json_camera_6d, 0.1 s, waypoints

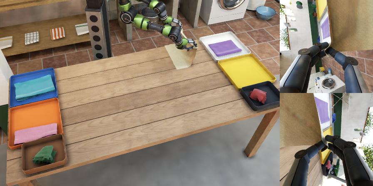R 406 -354 1950, 87 4 50, 37 -72 -59, 0, tips 0 -8 145, 12 5 147, -12 6 147. L 329 -536 2123, 90 39 18, -39 56 73, 0, tips 0 8 146, 12 -3 147, -12 -4 148. Base. Camera 1393, 0 -67 -74
{"right": {"position": [0.406, -0.354, 1.950], "rotation": [-0.334, -0.698, 0.634, 0.372, -0.715, -0.592], "gripper": 0.000, "thumb": [0.000, -0.008, 0.145], "index": [0.012, 0.005, 0.147], "middle": [-0.012, 0.006, 0.147]}, "left": {"position": [0.329, -0.536, 2.123], "rotation": [-0.186, 0.732, -0.655, -0.390, 0.557, 0.733], "gripper": 0.000, "thumb": [0.000, 0.008, 0.146], "index": [0.012, -0.003, 0.147], "middle": [-0.012, -0.004, 0.148]}, "base": [0.000, 0.000, 0.000]}

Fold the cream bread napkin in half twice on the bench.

{"right": {"position": [0.444, -0.337, 1.986], "rotation": [-0.334, -0.701, 0.630, 0.444, -0.707, -0.551], "gripper": 0.000, "thumb": [0.000, 0.000, 0.142], "index": [0.012, -0.001, 0.144], "middle": [-0.012, -0.001, 0.144]}, "left": {"position": [0.368, -0.521, 2.157], "rotation": [-0.187, 0.731, -0.656, -0.457, 0.527, 0.717], "gripper": 0.000, "thumb": [0.000, -0.002, 0.141], "index": [0.012, 0.005, 0.143], "middle": [-0.012, 0.005, 0.144]}, "base": [0.000, 0.000, 0.001]}
